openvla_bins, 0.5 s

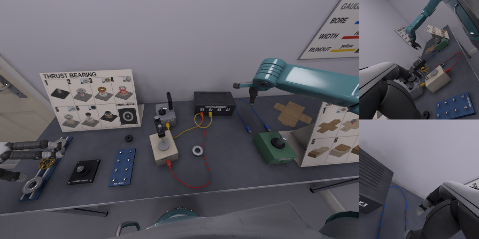R 343 -96 568, 22 64 74, 42 -74 52, 21, tips 15 22 124, 15 72 125, 6 43 74. L -373 123 321, 30 49 82, -82 56 -4, 96, tips 15 12 123, 21 -106 124, 4 -106 125. Base. Camera 541, 0 -66 -75

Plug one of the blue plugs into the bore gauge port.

133 137 121 114 137 127 56 128 128 128 128 128 128 128 128 128 128 128 128 128 128 128 255 128 128 128 128 128 128 128 128 128 128 128 128
